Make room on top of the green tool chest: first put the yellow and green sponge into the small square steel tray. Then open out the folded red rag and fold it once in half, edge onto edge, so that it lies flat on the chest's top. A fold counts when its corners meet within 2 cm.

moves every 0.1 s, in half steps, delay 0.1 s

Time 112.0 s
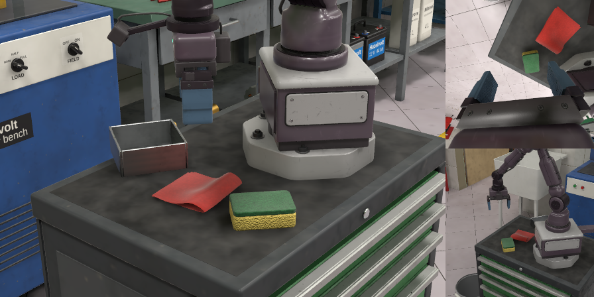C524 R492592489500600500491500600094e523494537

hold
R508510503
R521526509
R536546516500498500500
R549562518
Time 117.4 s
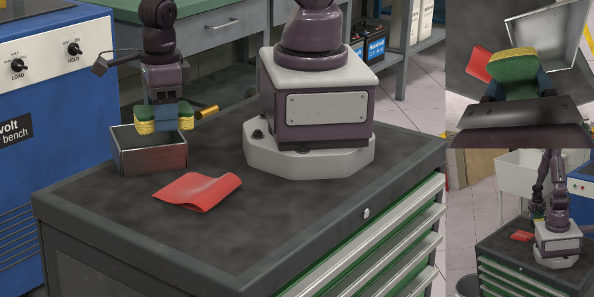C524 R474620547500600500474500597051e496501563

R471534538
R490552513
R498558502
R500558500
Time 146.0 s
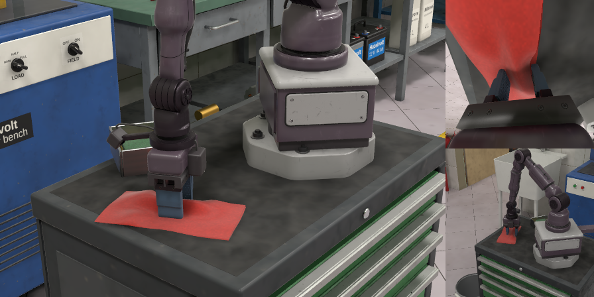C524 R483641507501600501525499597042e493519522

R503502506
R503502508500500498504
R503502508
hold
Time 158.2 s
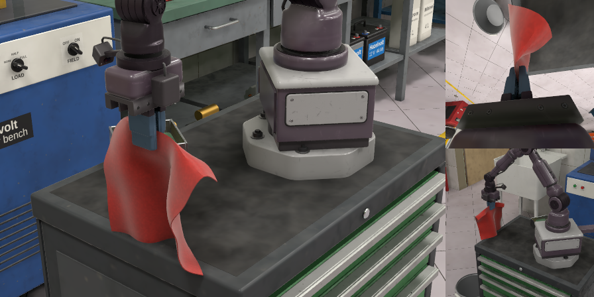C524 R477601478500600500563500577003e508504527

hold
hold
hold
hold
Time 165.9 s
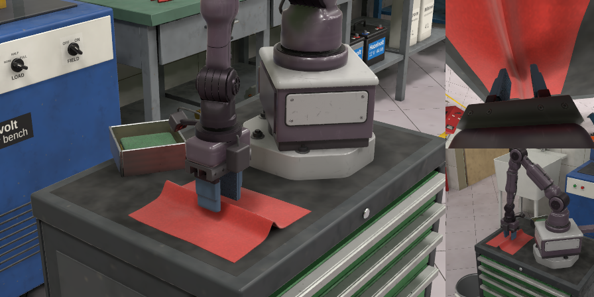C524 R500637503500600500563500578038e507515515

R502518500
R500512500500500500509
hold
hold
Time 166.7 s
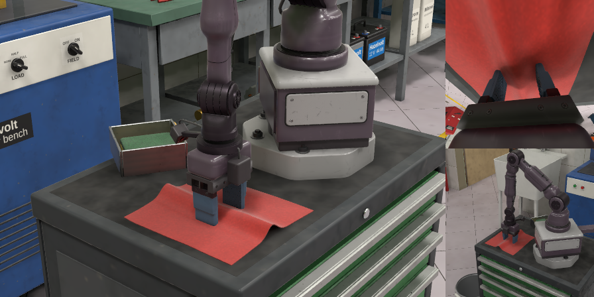C524 R500641504500600500563500577057e506518512

hold
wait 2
R500504502
R500496502
R500486502
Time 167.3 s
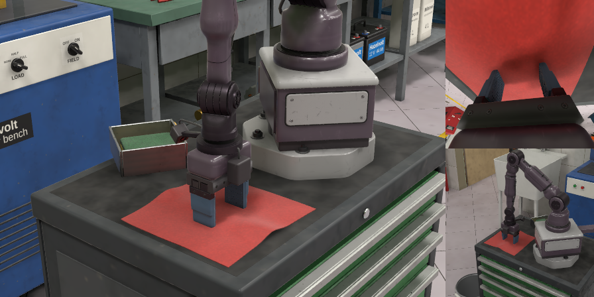C524 R500641504500600500563500577066e506518512

hold
R502494500
hold
R500500500
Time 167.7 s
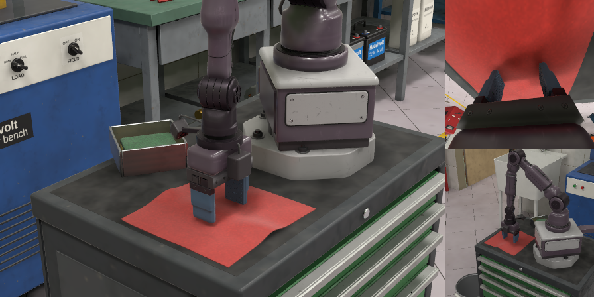C524 R500639504500600500563500577067e506516513

R500502500500500500497
R498508498
R498512496
R499512496
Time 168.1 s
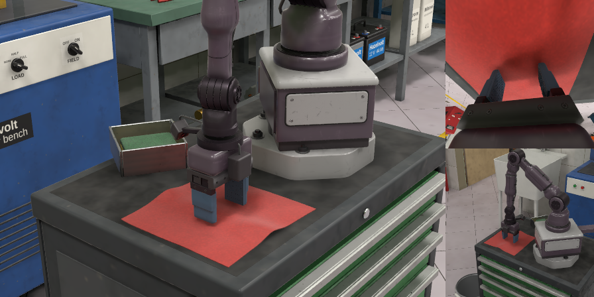C524 R500640504500600500563500577064e506517513

R500510498
hold
R500506500500500500493
hold
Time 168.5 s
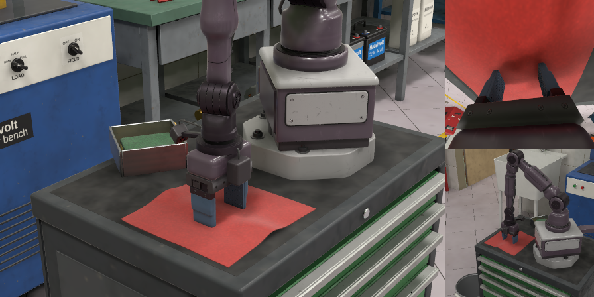C524 R500641503500600500563500577064e506518512

hold
hold
R500506500500500500490
hold
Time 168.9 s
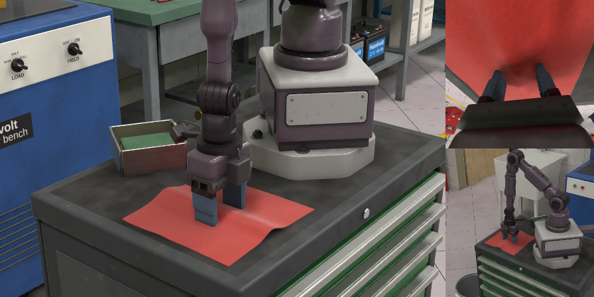C524 R500641503500600500563500577048e506518512

hold
hold
R500506500500500500490
R500506500500500500490
R500506500500500500497
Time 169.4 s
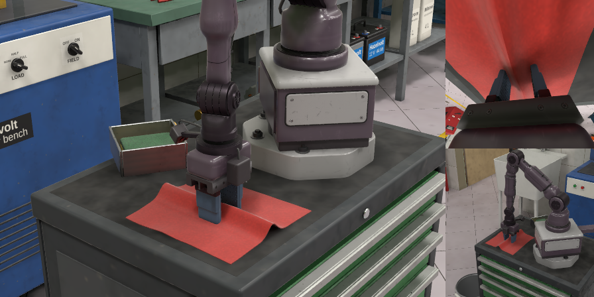C524 R500641503500600500563500577038e506518512

hold
hold
hold
R500506500500500500490
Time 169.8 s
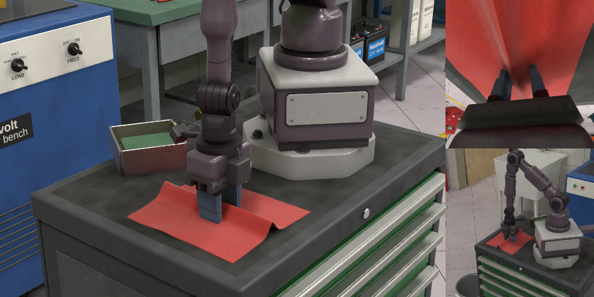C524 R500641503500600500563500577035e506518512

R500506500500500500490
R500506500500500500497
hold
R500506500500500500490
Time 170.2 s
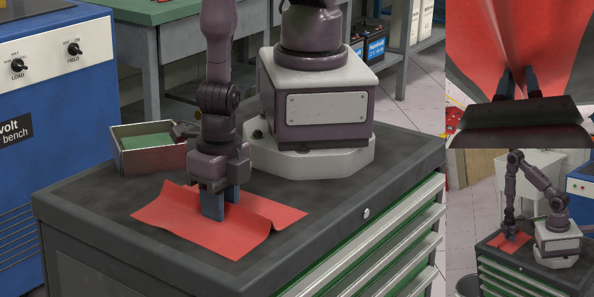C524 R500641503500600500564500577023e506518512

hold
hold
hold
R500506502500500500493
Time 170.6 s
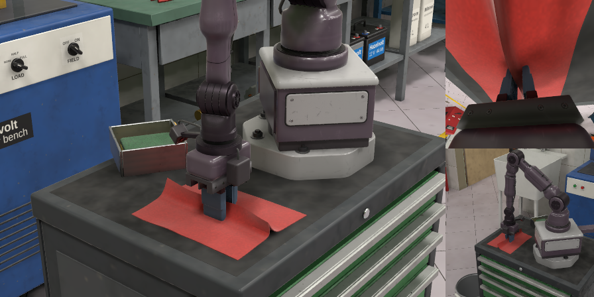C524 R500641503500600500564500577013e506518512

R500504502500500500493
hold
R502502500
hold
R500500500500500500495
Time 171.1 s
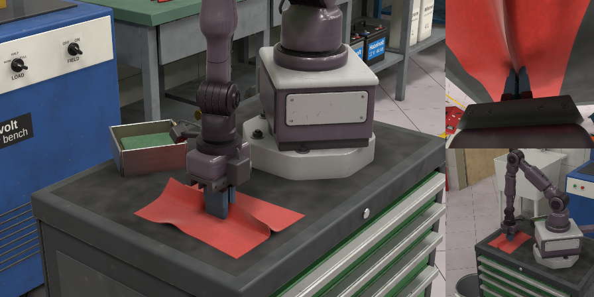C524 R500641503500600500564500577003e506518512

R500492502
R502484504
R505472507
R510458513
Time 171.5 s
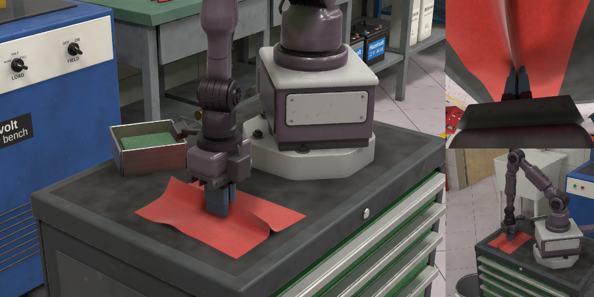C524 R500640503500600500563500577003e506517513

R514454516
R514460518
R510472515
hold
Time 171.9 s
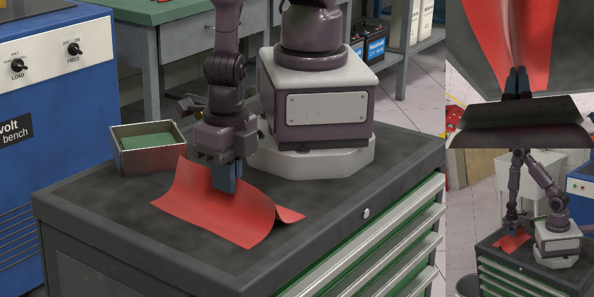C524 R503630507500600500563500577003e510508520

R502498500
hold
R500500500
hold
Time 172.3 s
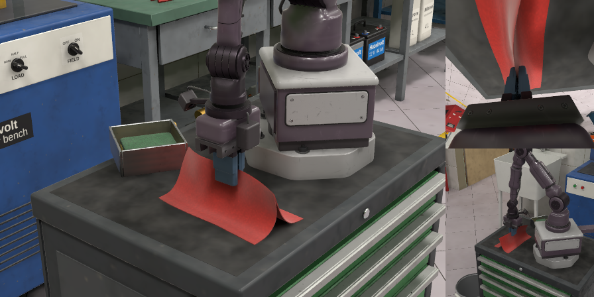C524 R504629507500600500564500577003e511507521

R500498502
R509484511
R517468522
R519464524
R514468518
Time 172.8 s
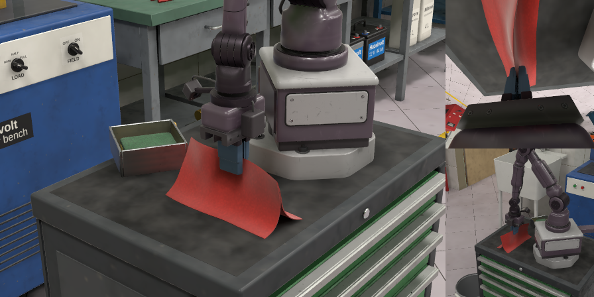C524 R506624510500600500564500577003e513503524

R495482495509500493500
R476496469520500483500
R461508449525500479500
R452516440529500478500e439558461
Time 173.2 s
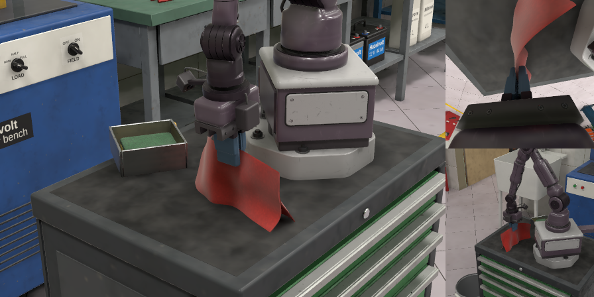C524 R504621507508599510563488577003e512502528

R450524438529500476500
R452530442529500476500
R457534447527500478500
R464538452524500481500
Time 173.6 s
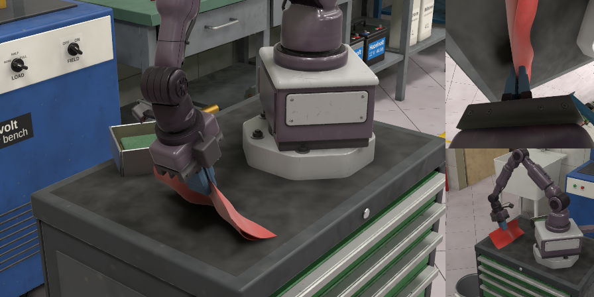C524 R493627494526592531558460571003e499517519

R471538463520500485500
R478534473519500488500
R486528482517500488500
R491522489513500488500
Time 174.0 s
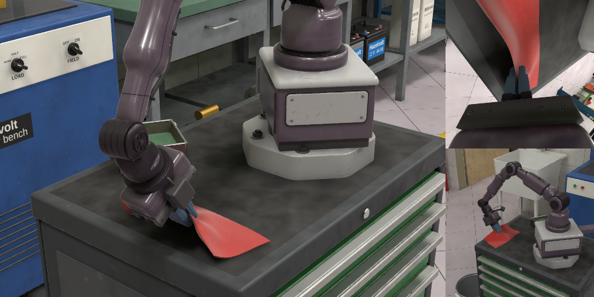C524 R487634487537582545552442563003e493536510

R496514497511500491500
R498506498511500493500
R500502500507500495500
hold
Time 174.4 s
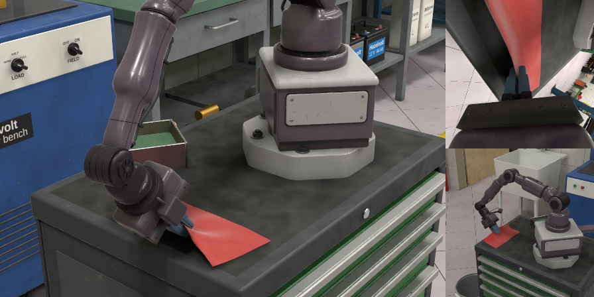C524 R486637486542575551548434558003e491546507

hold
hold
R500502498511500491500
R498504496524500481500
R498506496527500478500
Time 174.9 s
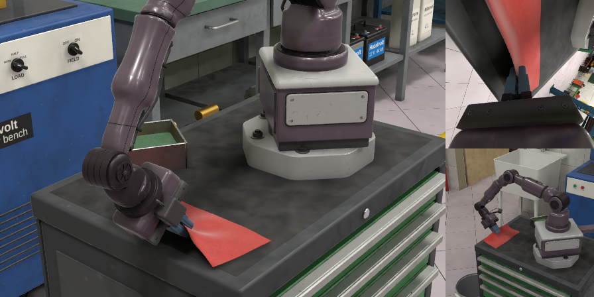C524 R486637486544572554546430555003e491549506

R498504498526500481512
R500498502517500488500
R502492504505500495519
R502488502
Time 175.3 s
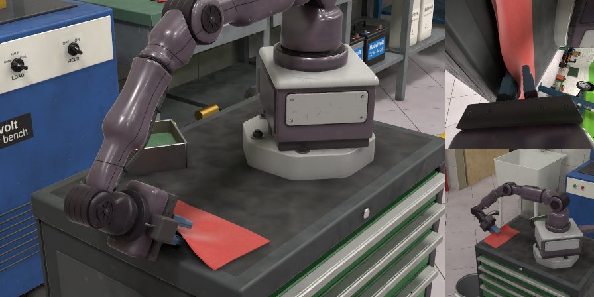C524 R486638486553554565535416542015e492565504

R500486498498500500503
R493482491
R485480480
R478476473
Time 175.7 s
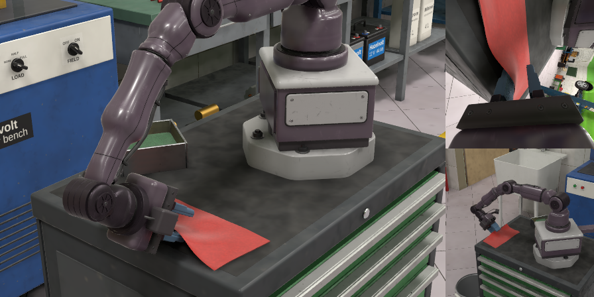C524 R485634485554554565534416542027e492562504

R474472469500500502500
R478464473491500509500
R487456477480500515503
R497452478471500522500
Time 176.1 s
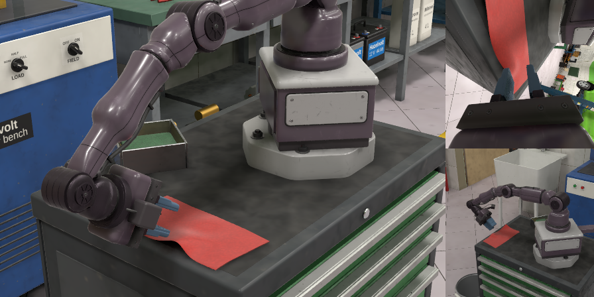C524 R480628479552558563537418544027e493565503

R511454474463500529505
R524464471460500531500
R532472470460500531504
R537476471462500531500
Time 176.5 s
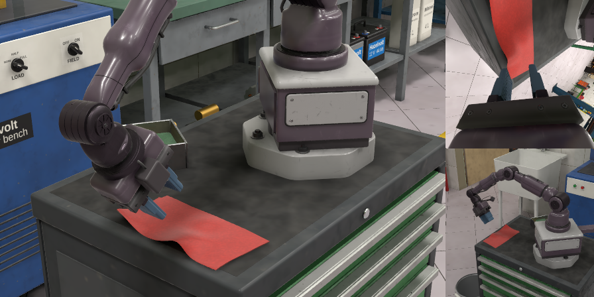C524 R482619474537581545551441563034e495538507

R535478473462500531500
R529482478469500524500
R520486483478500517500
R511494491489500509500
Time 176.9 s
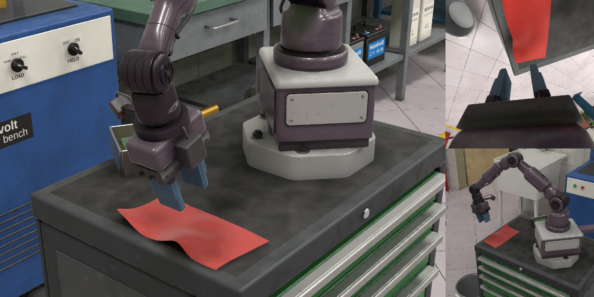C524 R490614468517596521561473574038e504520511

R504498498496500502503
hold
hold
hold
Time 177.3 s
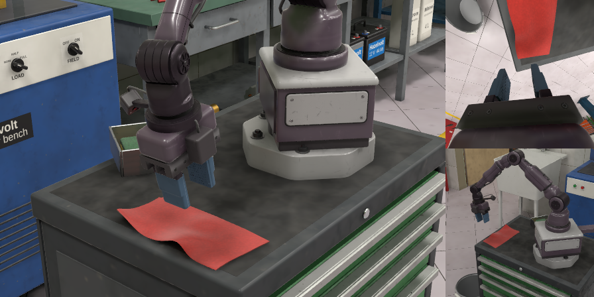C524 R491613467513598516562479576041e506517512

hold
R485508522498500502500
R468516548495500505500e481486529
R453522571491500507500
R444526582489500509500
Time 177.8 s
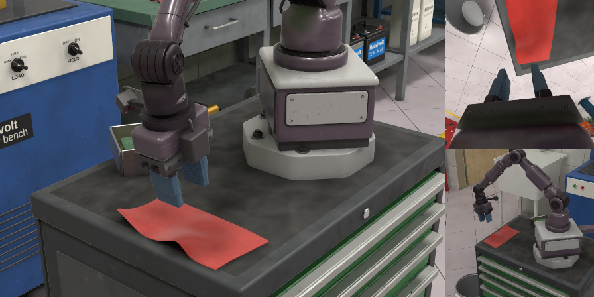C524 R488615472512598514563482576041e504516515

R441528590489500509500
R441532590489500509500
R447542577489500507500
R458552564491500507500
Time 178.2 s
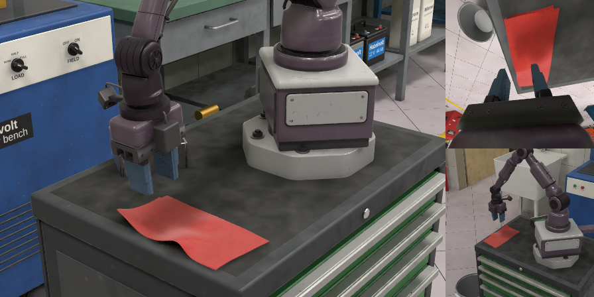C524 R475621491505600506563493577041e499512525

R473556544495500507500
R487554524497500504500
R493544507
R494534497
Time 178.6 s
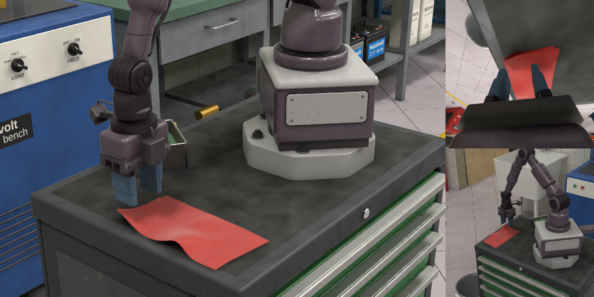C524 R469633501500600501564499577041e492517526

R495526491
R495524491
R493520493
R494514497
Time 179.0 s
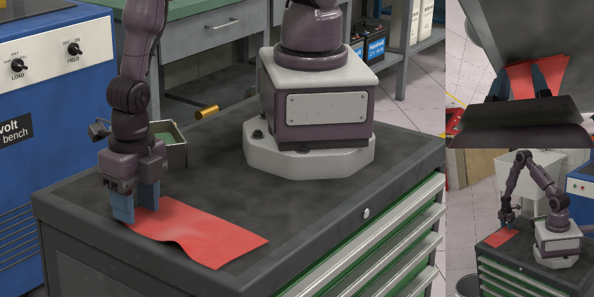C524 R468640500500600500564500577041e489523523

R492506503
R491504509
R487504512
R488504514
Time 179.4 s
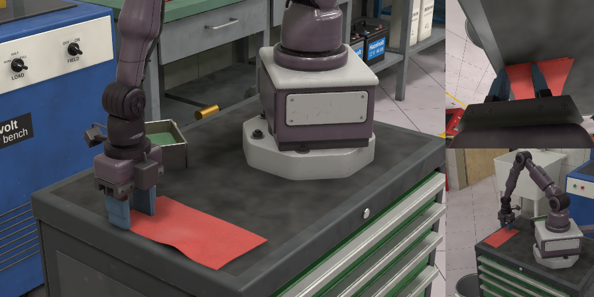C524 R466641500500600500564500577041e488524524

R490504513
R491504511
hold
hold
